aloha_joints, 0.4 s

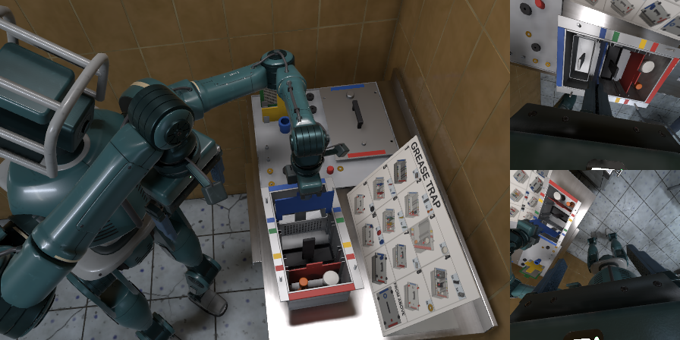R joints 133 3 -79 67 -52 116 -103, 351 29 562, 0 0 -100, 0 -100 0, 110. L joints 76 66 -65 116 90 -104 91, 399 301 252, 0 0 -100, 68 -73 0, 2. Torso joints 490. Base. Camera 657 -166 1144, -37 42 -83, 82 57 -7
[1.333, 1.155, -1.137, 2.018, 1.578, -1.807, 1.593, 0.02, 2.322, 0.054, -1.380, 1.161, -0.908, 2.016, -1.803, 1.00, 0.490, 0.000, 0.000, 0.000]

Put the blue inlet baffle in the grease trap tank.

[1.257, 1.169, -1.168, 2.031, 1.512, -1.725, 1.582, 0.00, 2.321, 0.054, -1.380, 1.160, -0.908, 2.016, -1.803, 1.00, 0.490, 0.000, 0.000, 0.000]
